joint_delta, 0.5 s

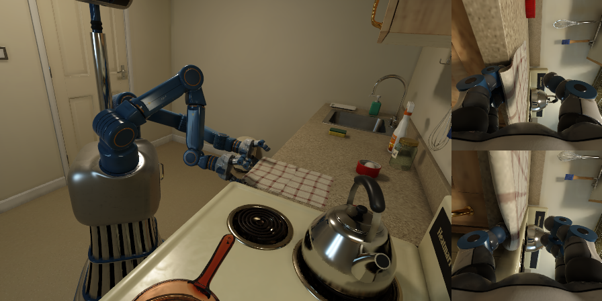R joints -35 65 -45 136 42 -78 20, 488 -299 19, 81 -59 -7, 5 -4 100, 45, tips 0 -34 116, 15 33 117, -15 33 117. L joints 29 103 72 93 -10 -27 79, 629 -158 19, 74 -67 -6, 5 -4 100, 46, tips 0 35 116, 15 -33 118, -15 -33 118. Torso joints 142. Camera 157 -1069 471, 28 87 -40, 96 -27 8

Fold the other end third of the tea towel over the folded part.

R501500500501499500501490t500505500i500495500m500495500 L500500500500500500500489t500495500i500506500m500506500
